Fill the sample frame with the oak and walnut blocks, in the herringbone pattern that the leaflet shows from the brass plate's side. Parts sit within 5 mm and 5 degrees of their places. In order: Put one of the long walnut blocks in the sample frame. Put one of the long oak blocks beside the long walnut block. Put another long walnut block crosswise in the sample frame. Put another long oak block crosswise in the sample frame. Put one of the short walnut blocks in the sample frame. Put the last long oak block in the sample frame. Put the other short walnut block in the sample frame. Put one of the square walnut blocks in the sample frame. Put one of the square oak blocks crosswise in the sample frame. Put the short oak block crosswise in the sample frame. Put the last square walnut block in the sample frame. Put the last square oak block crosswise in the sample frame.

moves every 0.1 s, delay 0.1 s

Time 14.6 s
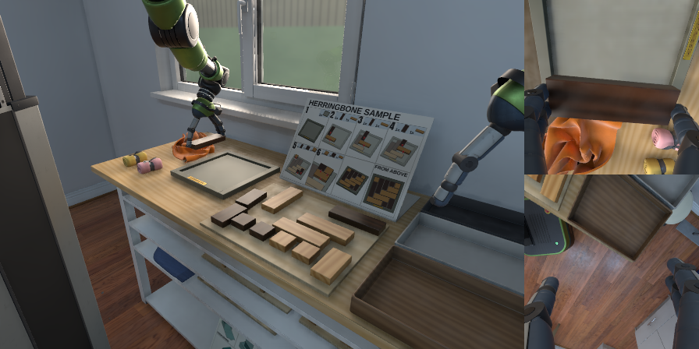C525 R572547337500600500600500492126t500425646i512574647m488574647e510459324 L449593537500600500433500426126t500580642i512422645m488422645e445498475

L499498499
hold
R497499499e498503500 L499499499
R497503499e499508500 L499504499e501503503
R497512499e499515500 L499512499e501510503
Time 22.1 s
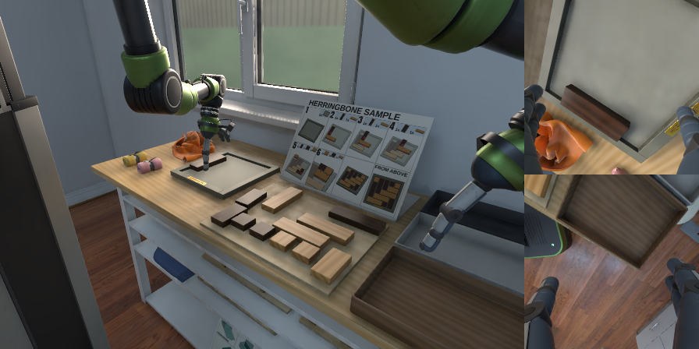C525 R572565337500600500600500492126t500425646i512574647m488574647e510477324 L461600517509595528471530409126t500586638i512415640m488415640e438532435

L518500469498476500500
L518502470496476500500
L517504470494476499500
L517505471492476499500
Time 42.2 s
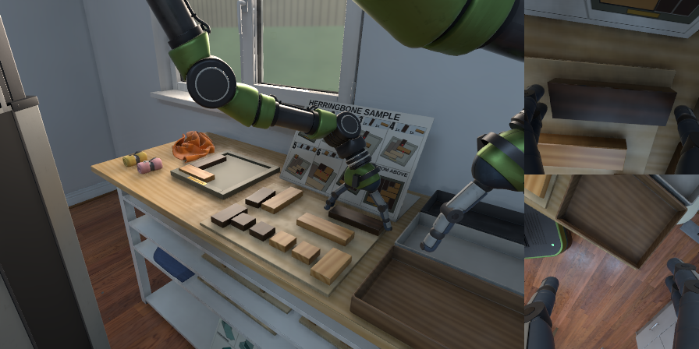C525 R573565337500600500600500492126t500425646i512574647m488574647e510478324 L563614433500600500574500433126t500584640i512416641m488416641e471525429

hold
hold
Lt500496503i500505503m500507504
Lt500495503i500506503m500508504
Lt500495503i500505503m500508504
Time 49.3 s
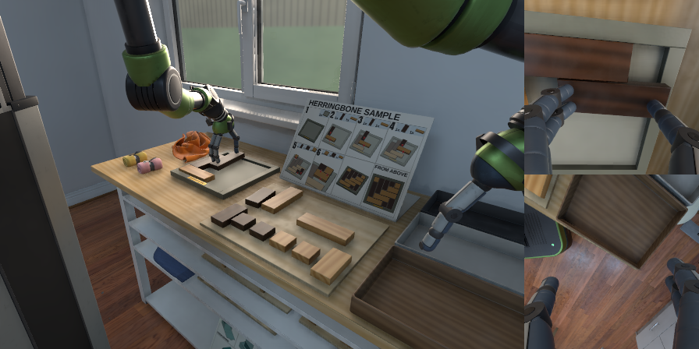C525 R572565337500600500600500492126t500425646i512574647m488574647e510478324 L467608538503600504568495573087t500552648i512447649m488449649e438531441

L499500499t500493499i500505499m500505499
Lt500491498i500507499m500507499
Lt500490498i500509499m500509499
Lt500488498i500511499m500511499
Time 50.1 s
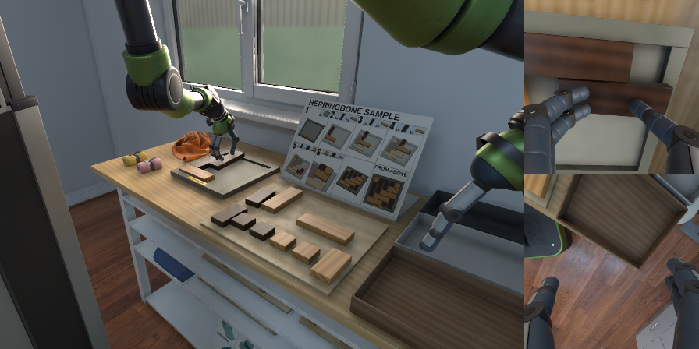C525 R572565337500600500600500492126t500425646i512574647m488574647e510478324 L467608538502600503568496573044t500529644i512467646m488469646e438530441

Lt500499502i500503501m500502501
Lt500499502i500503501m500502501
Lt500497501i500504501m500504501
Lt500496500i500504500m500504500
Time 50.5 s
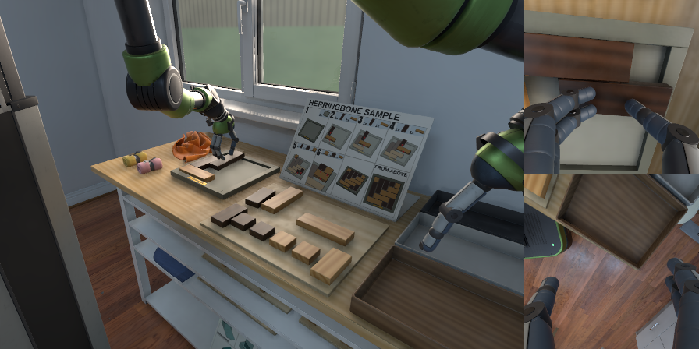C525 R572565337500600500600500492126t500425646i512574647m488574647e510478324 L467608538502600503568496573032t500524645i512474646m488476646e438530441

Lt500495500i500505500m500504500
Lt500495500i500505500m500505500
Lt500495500i500505500
Lt500495500i500505500m500505500
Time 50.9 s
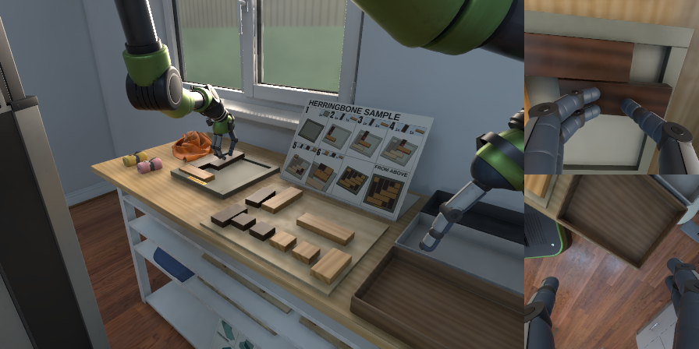C525 R572565337500600500600500492126t500425646i512574647m488574647e510478324 L467608538502600503568496573021t500518645i512479647m488481647e438530441

Lt500495500i500505500m500505500
Lt500495500i500505500m500505500
Lt500495500i500505500m500505500
Lt500495500i500505500m500505500
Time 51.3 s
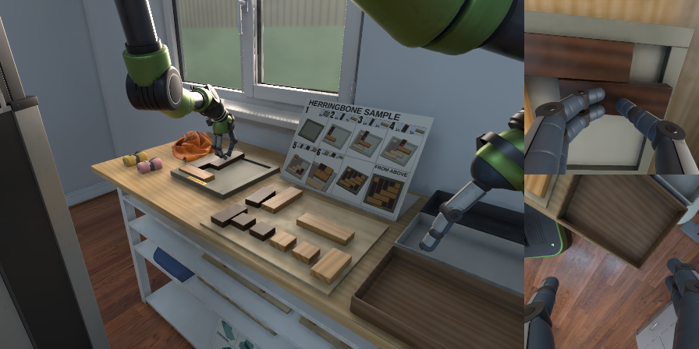C525 R572565337500600500600500492126t500425646i512574647m488574647e510478324 L467608538502600503568496573011t500513645i512484647m488486647e438530441

Lt500495500i500505500m500505500
Lt500495500i500505500m500505500
Lt500511500i500493500m500491500
L500497500t500521500i500483500m500482500
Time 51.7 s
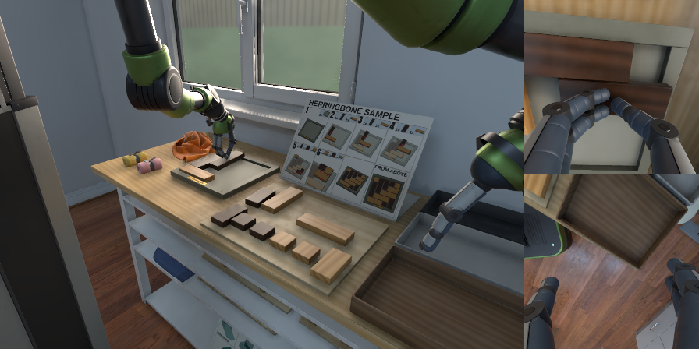C525 R572565337500600500600500492126t500425646i512574647m488574647e510478324 L467608538502600503568496573000t500507646i512490647m488491647e438530441

L500496500501499499500t500528500i500475500m500475500
L501494500t500528500i500473500m500472500
L501494499502498498500t500528500i500472500m500472500
L501495500t500527499i500472499m500472499
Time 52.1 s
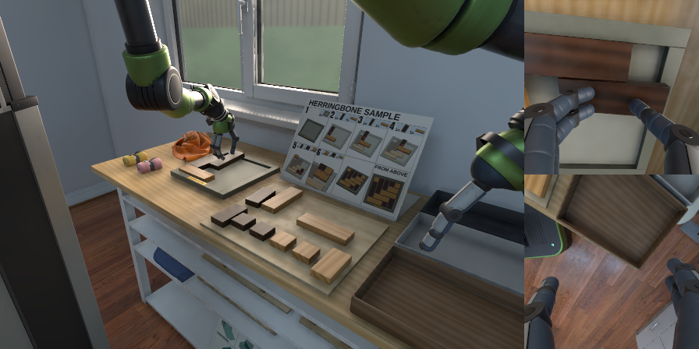C525 R572565337500600500600500492126t500425646i512574647m488574647e510478324 L467607538503600503568496574050t500535646i512467647m488468647e438531441

L500496500t500524499i500472499m500472499
Lt500527497i500477498m500477498
Lt500526493i500474493m500474493
hold
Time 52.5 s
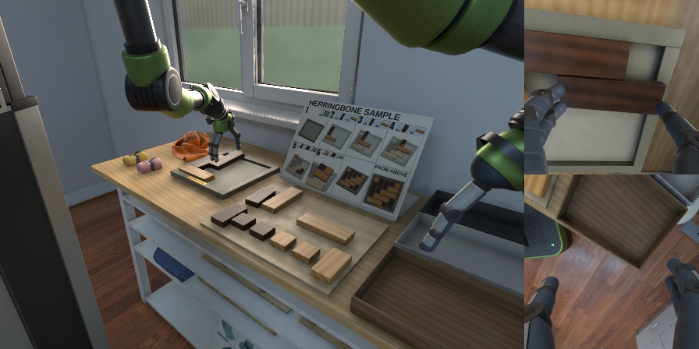C525 R572565337500600500600500492126t500425646i512574647m488574647e510478324 L468606539504600505567494574118t500568645i512433647m488433647e437531440

hold
hold
hold
hold
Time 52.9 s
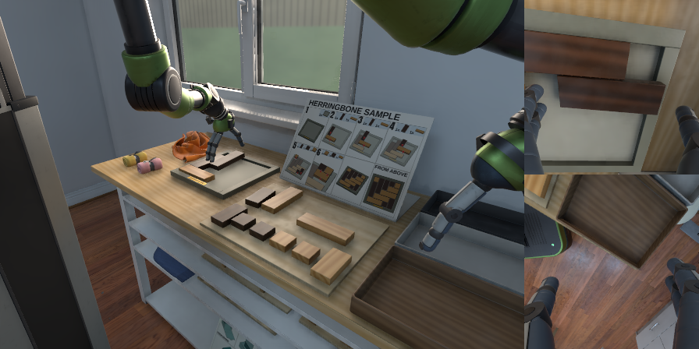C525 R572565337500600500600500492126t500425646i512574647m488574647e510478324 L468606539504600505567494574126t500585639i512415640m488415640e437531440

L499500499
L499502499
L499505499
L499507499
L499509499
L499511499
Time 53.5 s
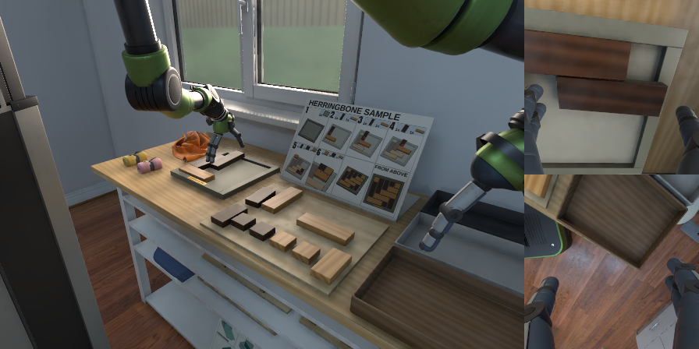C525 R572565337500600500600500492126t500425646i512574647m488574647e510478324 L468608539504600505567494574126t500585639i512415640m488415640e438531441

L499511499
L499511500
L499508499
L499506499
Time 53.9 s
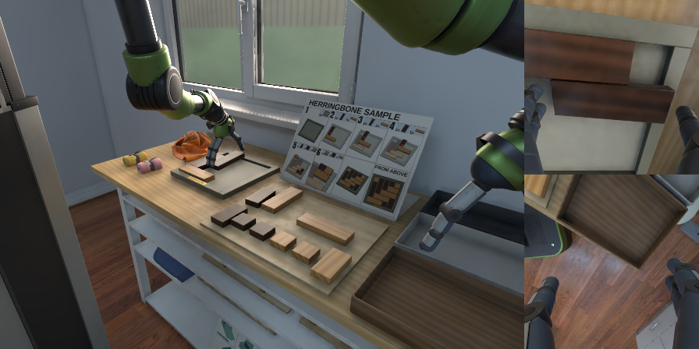C525 R572565337500600500600500492126t500425646i512574647m488574647e510478324 L468612539504600505567494574126t500585639i512415640m488415640e438530442

hold
hold
hold
hold
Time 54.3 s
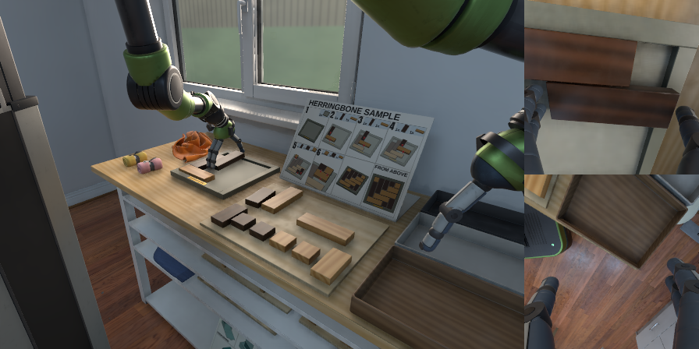C525 R572565337500600500600500492126t500425646i512574647m488574647e510478324 L468613539504600505567494574126t500585639i512415640m488415640e438530442

Lt500497503i500506504m500505504
hold
Lt500495503i500507504m500507504
Lt500492504i500507504m500509504
Lt500497502i500502501m500509503
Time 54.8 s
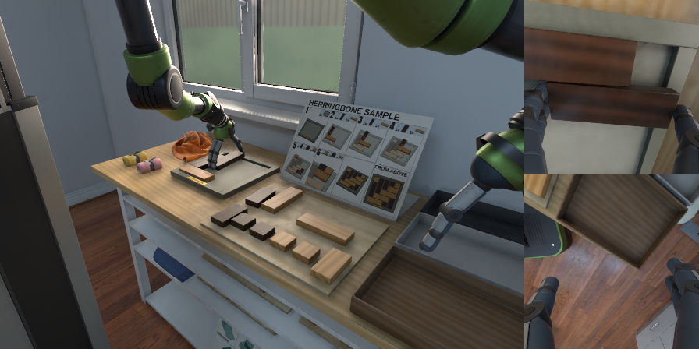C525 R572565337500600500600500492126t500425646i512574647m488574647e510478324 L468613539504600505567494574126t500582642i512421644m488422644e438530442

Lt500495502i500505502m500505502
Lt500489504i500509503m500508503
Lt500483506i500512504m500511504
Lm500512504
Lm500513505
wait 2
L499499499
L499498498
L498498497
L497498496500501500500
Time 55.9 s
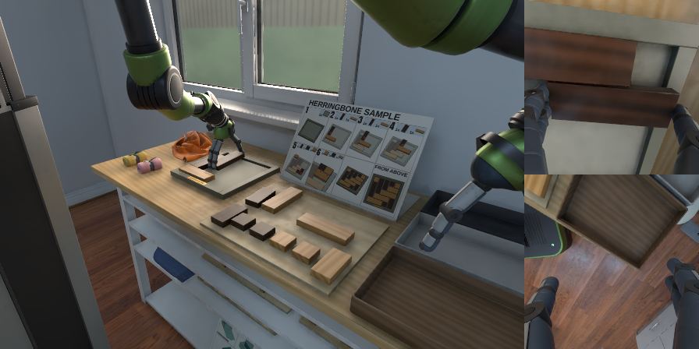C525 R572565337500600500600500492126t500425646i512574647m488574647e510478324 L468613538504600505567494574126t500580642i512422645m488422645e438530442

L496498496
L496498496
L497499497499500501500
L498500498498500501500
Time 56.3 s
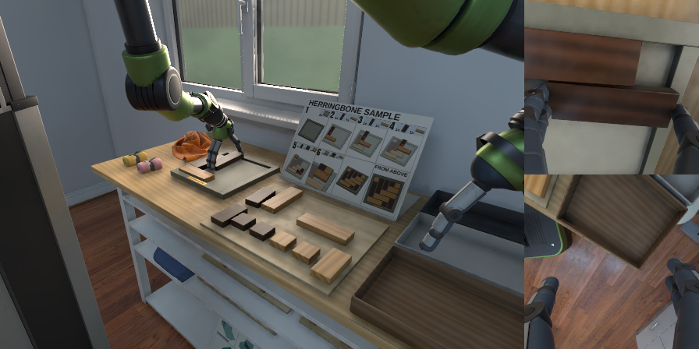C525 R572565337500600500600500492126t500425646i512574647m488574647e510478324 L467613537504600505567494574126t500580642i512422644m488422645e437531441

L499501499498500502500
L499501499498500502500
L500501500498500502500
hold
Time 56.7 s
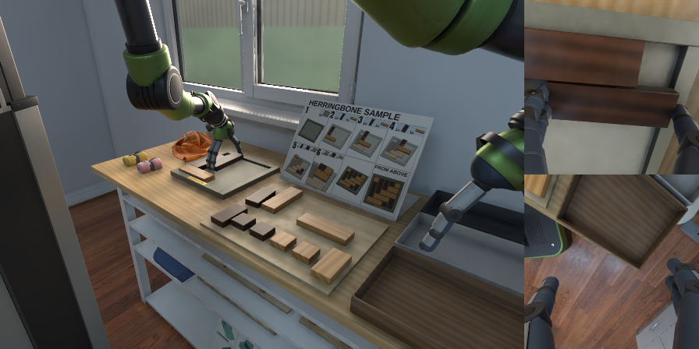C525 R572565337500600500600500492126t500425646i512574647m488574647e510478324 L467613537502600502567497574126t500580642i512422644m488422645e438530442

L499500500499500501500
L499500499
hold
hold
L499499499500501500500
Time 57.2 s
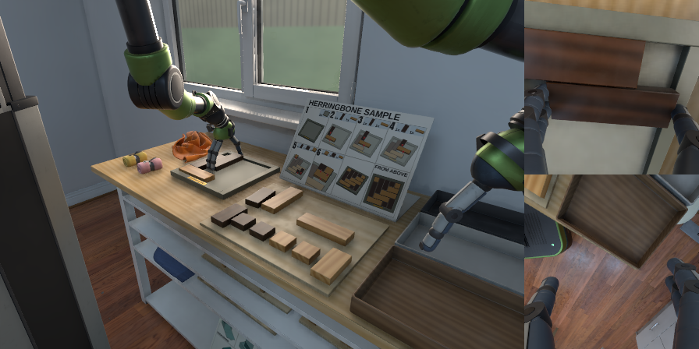C525 R572565337500600500600500492126t500425646i512574647m488574647e510478324 L467614537501600501567499574126t500580642i512422645m488422645e438530443

L499499500
hold
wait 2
Lt500493503i500506502m500506502
Lt500501500i500500501m500500501
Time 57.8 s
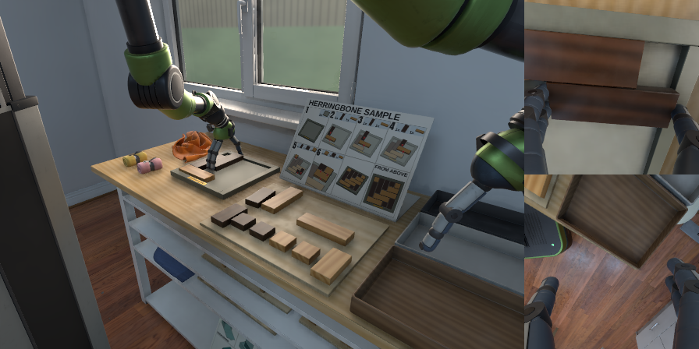C525 R572565337500600500600500492126t500425646i512574647m488574647e510478324 L467614537501600501568499573126t500580642i512422645m488422645e438530443

Lt500502499i500499499m500499499
Lt500503498i500497498m500497498
Lt500504497i500496497m500496497
Li500496497m500496497
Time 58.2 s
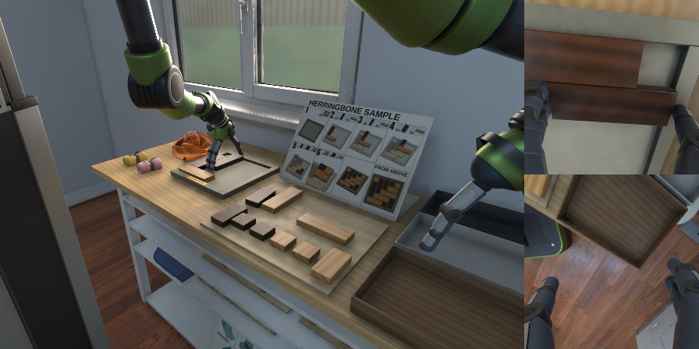C525 R572565337500600500600500492126t500425646i512574647m488574647e510478324 L467614537501600501568499573126t500583641i512420643m488420643e438530443

Lt500501499i500496497m500495497
Lt500501500i500497498
Lt500501500m500498499
hold
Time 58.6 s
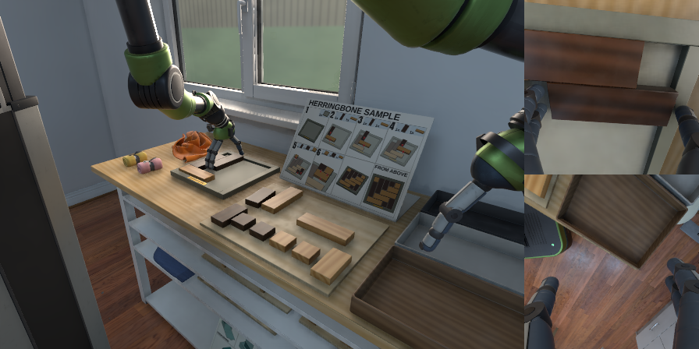C525 R572565337500600500600500492126t500425646i512574647m488574647e510478324 L467614537500600501568499573126t500586639i512415640m488415640e438530443

hold
R497498499 L499498499
R497494499e500494500 L499494499e501494502
R497486499e501485500 L499486499e501486502
R497476499e499480500 L499476499e501478501
R497468498e497480499 L499469499e500473501
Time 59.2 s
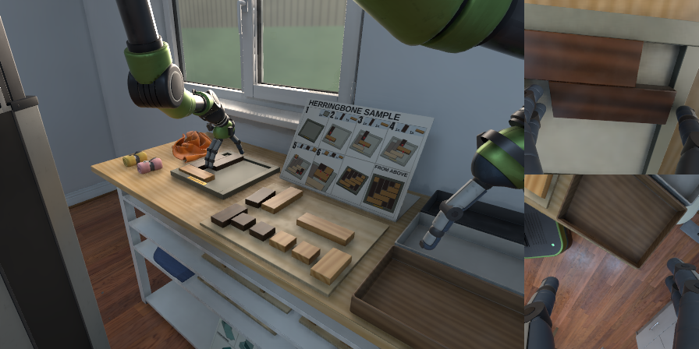C525 R572562337500600500600500492126t500425646i512574647m488574647e510475324 L467611537500600501568499573126t500586639i512415640m488415640e438527443

R496465498e498475500 L499466499e500471500
R497466498e499472500 L499467499e500469501
R497472499e504461501 L499473499e501469503
R497482499e504469501 L499482499e501478503
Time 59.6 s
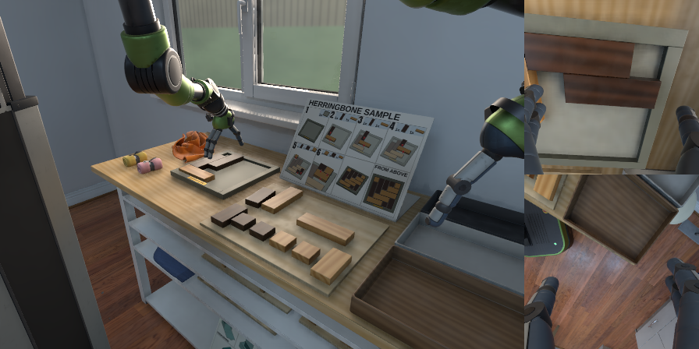C525 R572552337500600500600500492126t500425646i512574647m488574647e509467323 L467601537500600501568499573126t500586639i512415640m488415640e438517443

Re504480501
hold
hold
hold
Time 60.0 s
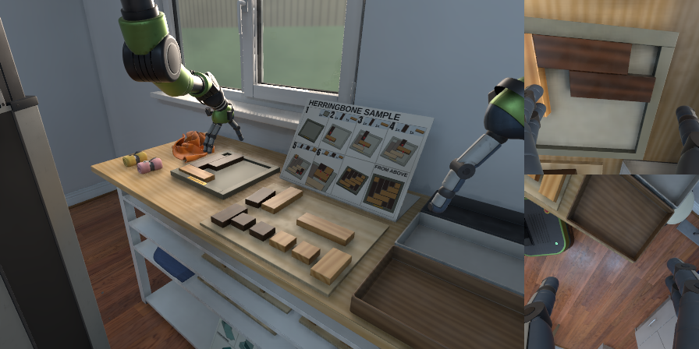C525 R572549337500600500600500492126t500425646i512574647m488574647e510462324 L467598537500600501568499573126t500586639i512415640m488415640e438515443

hold
hold
L501499497500501500500t500492505i500506504m500508505
L503499495500502500500t500486506i500511506m500513506
L506500490500504500500t500486505i500512506m500514505
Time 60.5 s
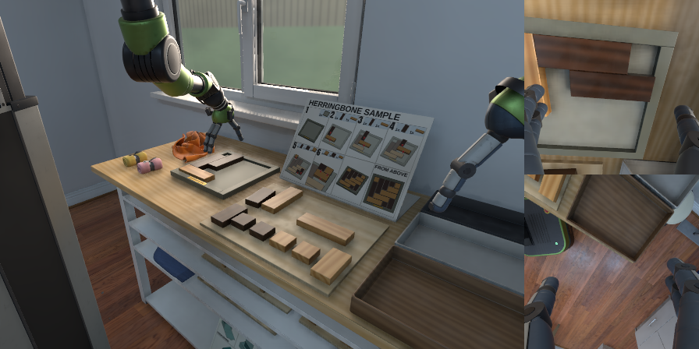C525 R572549337500600500600500492126t500425646i512574647m488574647e510462324 L467598537500600501568499573126t500579643i512420643m488421644e438515443

L510500486500507500500t500489503i500511504m500512503
L514500481500510500500t500488501i500510502m500511501
L517500477500512500500t500488500i500513500m500513500
L520500474500515500500t500489500i500511500m500512500
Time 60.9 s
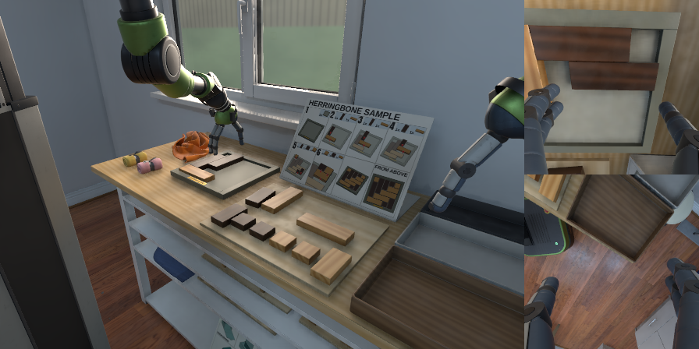C525 R572549337500600500600500492126t500425646i512574647m488574647e510462324 L470598533500600501574499568114t500565646i512433647m488435647e438515441

L522501471499517500500t500489500i500511500m500512500
L524501469499520500500t500489500i500511500m500512500
L525501468500522499500t500489500i500511500m500512500
L525501468500523499500t500489500i500511500m500512500
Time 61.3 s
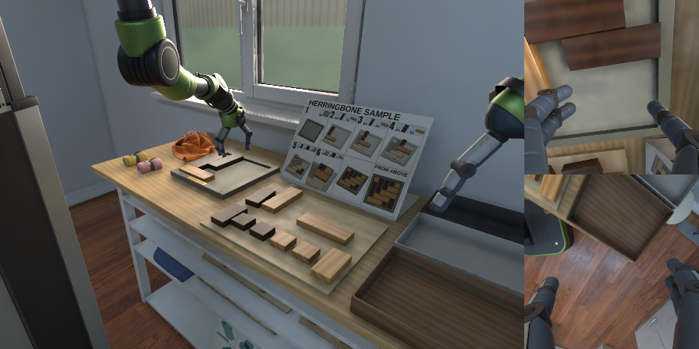C525 R572549337500600500600500492126t500425646i512574647m488574647e510462324 L479599523500600501587500550082t500549646i512449647m488452647e438516435

L524501468500524499500t500489500i500511500m500511500
L524500470500524500500t500496500i500511500m500505500
L523500470499524500500t500495500i500505500m500504500
L523500470499524500500t500499500i500500499m500501500
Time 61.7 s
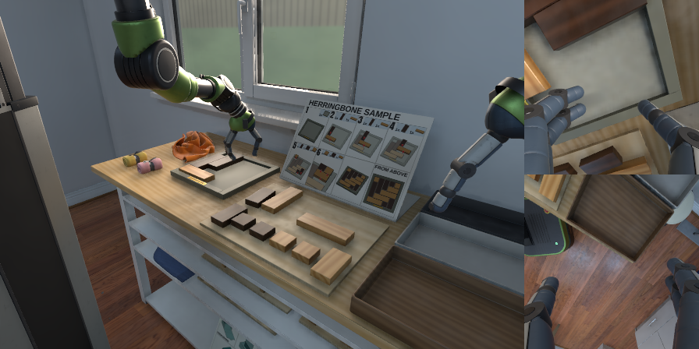C525 R572549337500600500600500492126t500425646i512574647m488574647e510462324 L486600514500600501596500529063t500541646i512460647m488461647e438517432

L523500471499523499500t500495500i500502500m500504500
L523501471500523499500t500499500m500501500
L523501471500524499500t500495499i500505500m500504500
L523501470500524500500t500501500i500501500m500499500
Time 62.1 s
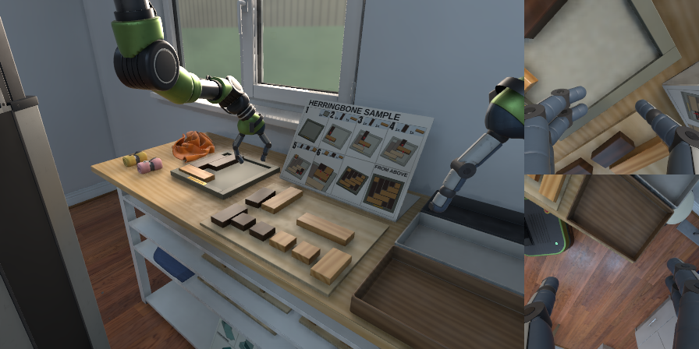C525 R572549337500600500600500492126t500425646i512574647m488574647e510462324 L494600504500600500600500500057t500537646i512463647m488464647e439517430

L523501470500524500500t500501500m500499500
L523501470499524500500
L524501470499524500500
L525501469499523500500
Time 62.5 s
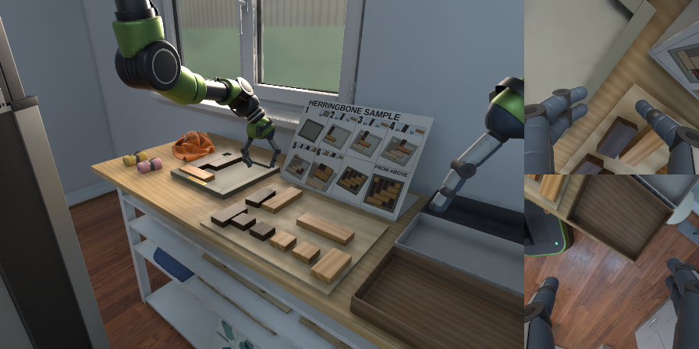C525 R572549337500600500600500492126t500425646i512574647m488574647e510462324 L502601494500600500596500474058t500538646i512463647m488463647e440517430

L525500468500523500500
L527500466500523499500
L528501465500524499500
L529501463500523499500
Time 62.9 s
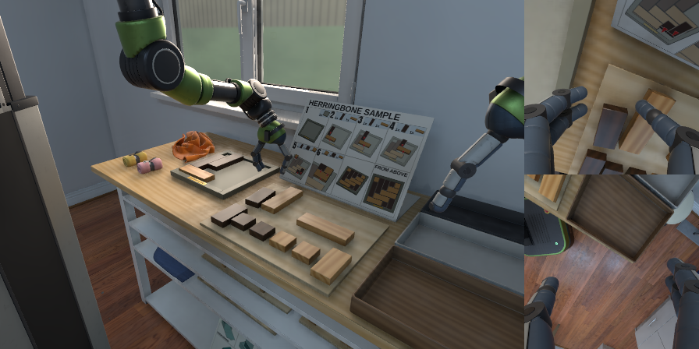C525 R572549337500600500600500492126t500425646i512574647m488574647e510462324 L509601485500600501588500453058t500538646i512463647m488463647e441517430

L529502463499521500500
L527504465499515500500
L524506470499510500500
L517511478
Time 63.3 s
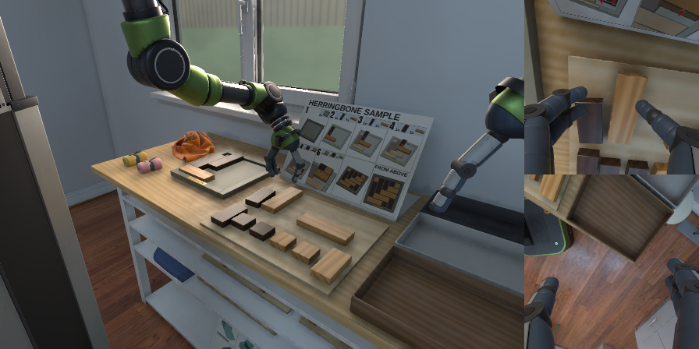C525 R572549337500600500600500492126t500425646i512574647m488574647e510462324 L518602474500600500576501435058t500538646i512463647m488463647e444516431

L510515486
L504515492500501499500
L501511496
L500506499
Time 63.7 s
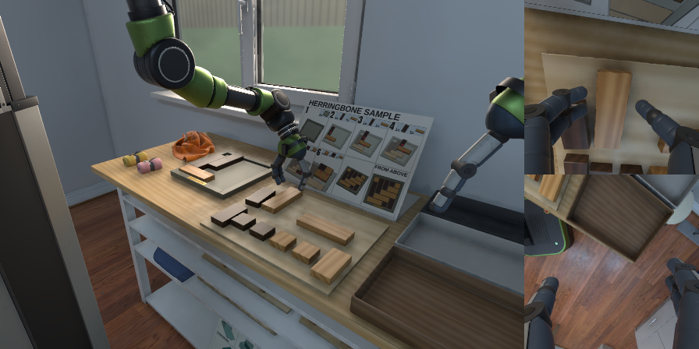C525 R573549337500600500600500492126t500425646i512574647m488574647e510462324 L522607470500600500574500433058t500538646i512463647m488463647e447516432

hold
hold
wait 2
L499500499t500497500i500502500m500502500
L499502499t500493499i500505500m500505500
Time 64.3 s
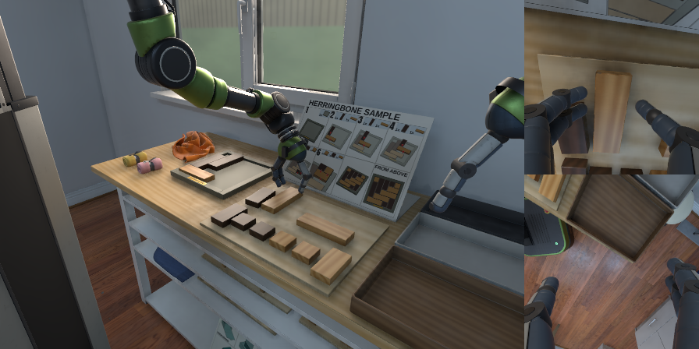C525 R572549337500600500600500492126t500425646i512574647m488574647e510462324 L522608470500600500574500433057t500537646i512463647m488463647e448516432

L499504500t500497500i500502500m500502500
L500506500t500502500m500499500
L500508500i500499500m500498500
L499510500t500502500m500499500
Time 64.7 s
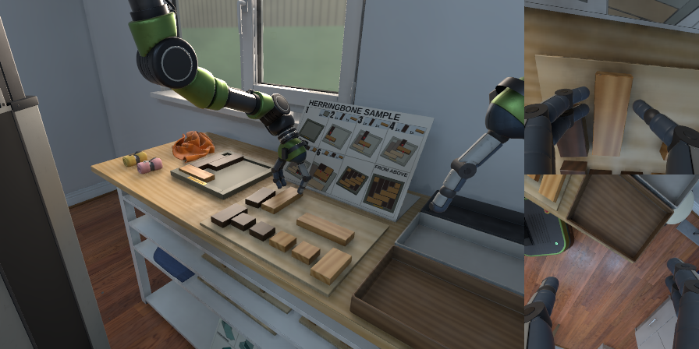C525 R572549337500600500600500492126t500425646i512574647m488574647e510462324 L522610470500600500574500433054t500536645i512465647m488465647e449515433

L499510500
L499509500
L500507500
L499505499
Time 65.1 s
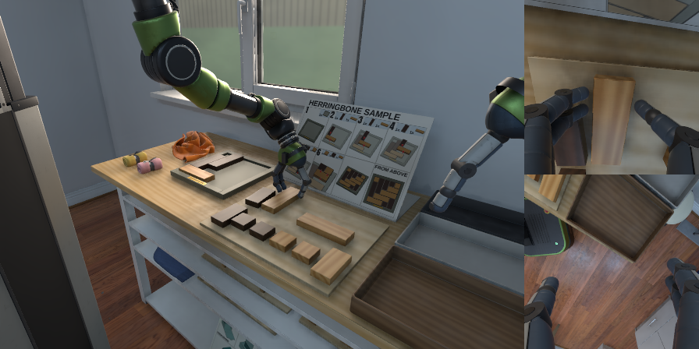C525 R572549337500600500600500492126t500425646i512574647m488574647e510462324 L522614470500600500574500433055t500536645i512465647m488465647e450515435

L499503499
hold
hold
hold
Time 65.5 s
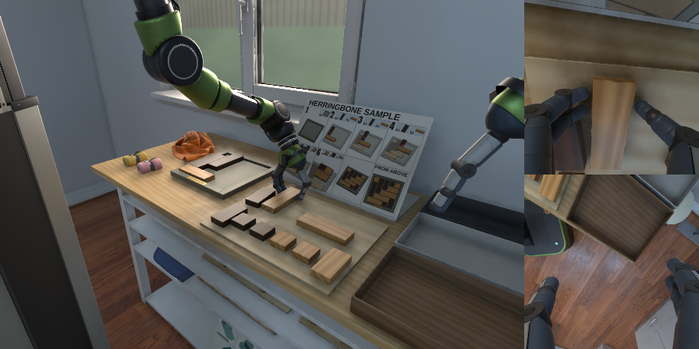C525 R572549337500600500600500492126t500425646i512574647m488574647e510462324 L522615470500600500574500433054t500536645i512465647m488465647e451515435

Lt500496500i500504500m500504500
Lt500495500i500505500m500505500
Lt500495500i500505500m500505500
Lt500495500i500505500m500505500
Lt500499500i500505500m500505500
Lt500499500i500501500m500501500
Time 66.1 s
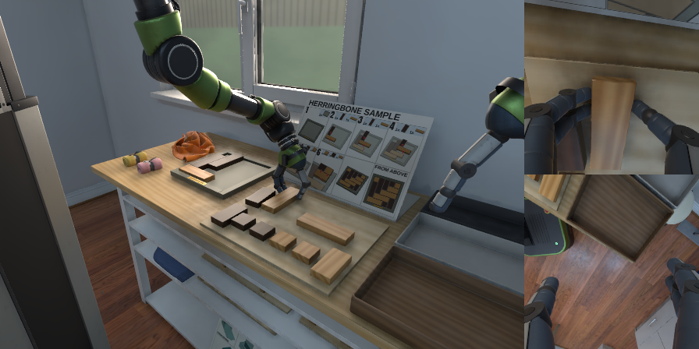C525 R572549337500600500600500492126t500425646i512574647m488574647e510462324 L522615470500600500574500433045t500532646i512470647m488470647e451515435

Lt500490497i500507498m500507498
Lt500480494i500513496m500513496
Lt500475492i500518495m500518495
Li500518495
Li500519495m500519495
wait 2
L499497499
L499494499
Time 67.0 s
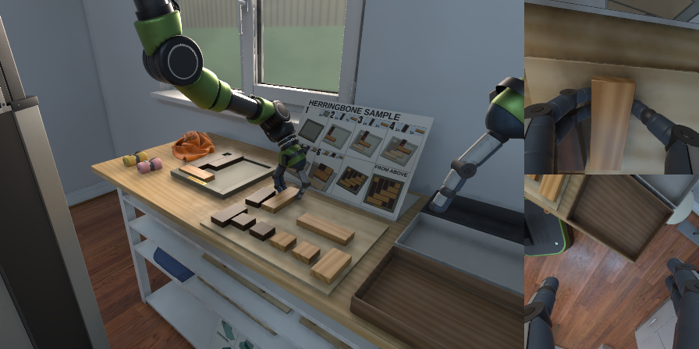C525 R572549337500600500600500492126t500425646i512574647m488574647e510462324 L522615470500600500574500433042t500529645i512471646m488471646e451515435

L499489499
L499484500
L497479501500503500500
L493475503500506500500
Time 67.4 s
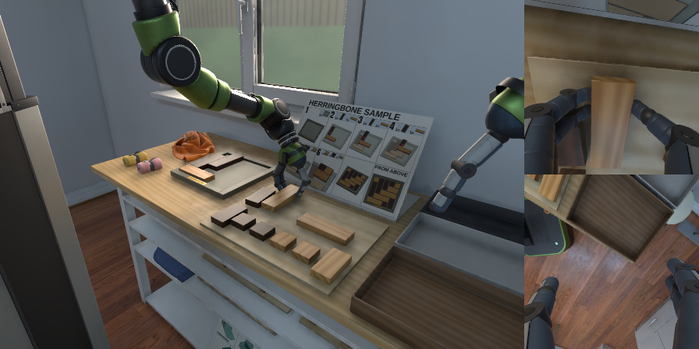C525 R573549337500600500600500492126t500425646i512574647m488574647e510462324 L522612470500600500574500433042t500529645i512471646m488471646e449515433

L486479507500511500500
L479486511500515500500
L473492514500519501500
L471496517500521501500
